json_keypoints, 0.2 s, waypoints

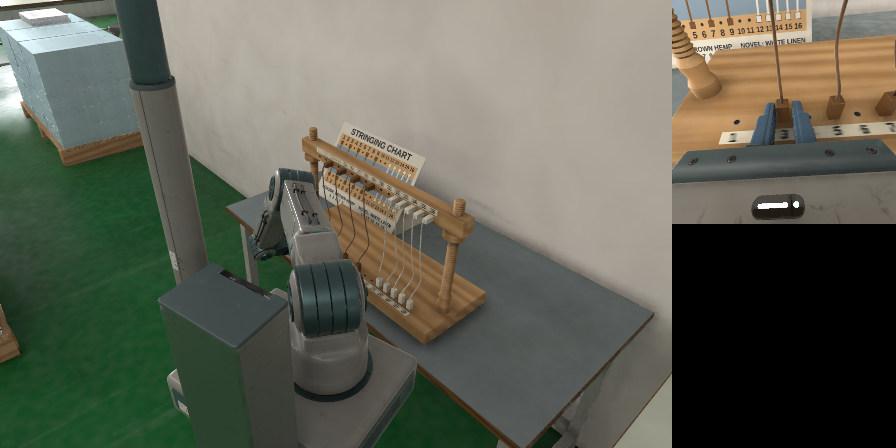R 596 424 68, 91 -25 -34, -26 -97 1, 19. Base. Camera -421 -360 977, 68 48 -55, 58 -82 0
{"arm": {"points": [487.3, 453.6, 108.1, 601.3, 442.7, 67.5, 591.2, 405.0, 67.8]}, "base": [0.0, 0.0, 0.000]}

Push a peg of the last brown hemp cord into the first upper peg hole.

{"arm": {"points": [471.4, 459.0, 115.9, 585.2, 447.8, 74.5, 575.0, 410.1, 75.0]}, "base": [0.1, 0.0, 0.000]}
